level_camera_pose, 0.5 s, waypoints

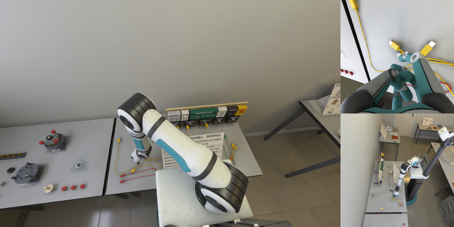R -243 981 327, -39 91 13, 51 33 -79, 25, tips 0 32 88, 19 -7 147, -2 -9 125, -12 17 146, 17 5 104. Base. Camera 1848, 0 80 60, 100 0 0
R439745332461591513551533421025t500500500i500500500m500500500r500500500l500500500 B500500500

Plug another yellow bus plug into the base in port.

R440745334463591517543533416031t500496512i500499499m490493483r499500500l502502491
